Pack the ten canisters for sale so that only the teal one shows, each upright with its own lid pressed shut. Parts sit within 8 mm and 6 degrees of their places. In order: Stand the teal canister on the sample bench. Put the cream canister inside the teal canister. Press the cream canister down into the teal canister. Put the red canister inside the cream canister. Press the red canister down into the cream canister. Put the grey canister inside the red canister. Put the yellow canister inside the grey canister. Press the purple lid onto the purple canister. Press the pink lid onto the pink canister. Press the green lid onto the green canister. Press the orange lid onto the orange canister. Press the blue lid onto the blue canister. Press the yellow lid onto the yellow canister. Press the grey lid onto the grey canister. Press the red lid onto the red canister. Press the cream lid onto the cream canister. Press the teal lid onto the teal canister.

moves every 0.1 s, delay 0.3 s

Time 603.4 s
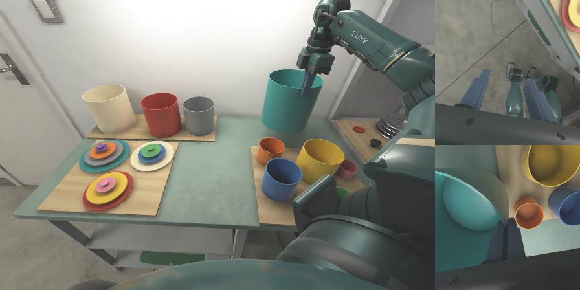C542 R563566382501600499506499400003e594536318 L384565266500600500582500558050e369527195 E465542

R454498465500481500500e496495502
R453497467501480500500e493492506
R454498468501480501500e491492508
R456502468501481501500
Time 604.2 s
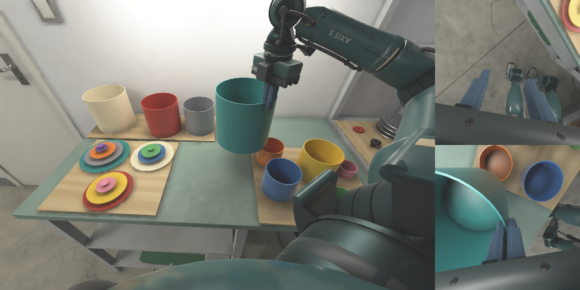C542 R527564353501600500558500419003e591533320 L384565266500600500582500558050e369527195 E465542

R470528479501488501500
R478521484500492501500
R488511492500496502500
hold
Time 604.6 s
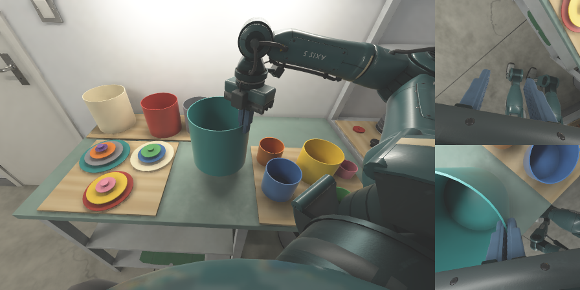C542 R511575341501600501575500434003e585532325 L384565266500600500582500558050e369527195 E465542

R500499500
hold
R499501500
R498509499501500501500
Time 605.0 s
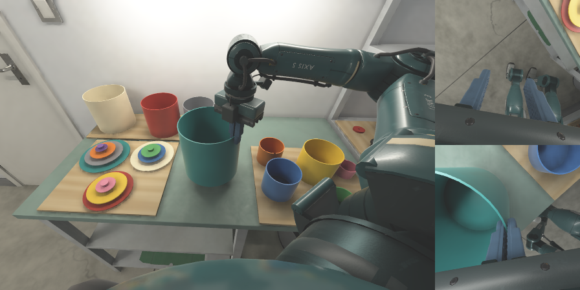C542 R507579338500600500579500438003e581533328 L384565266500600500582500558050e369527195 E465542

R498518498e499502500
R498523499501500501500e499503500
R498522500e499502500
R499516500e499504500
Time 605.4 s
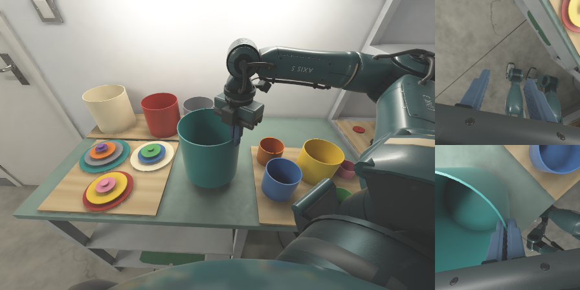C542 R507582338500600500579500438003e581533328 L384565266500600500582500558050e369527195 E465542

R500509501
hold
R500501500500500500527
R500501500
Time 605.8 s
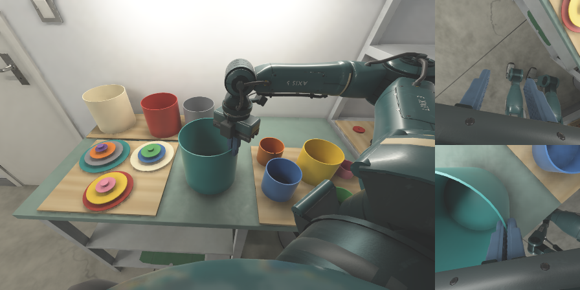C542 R506591338500600501579500438003e581534328 L384565266500600500582500558050e369527194 E465542

hold
hold
hold
hold
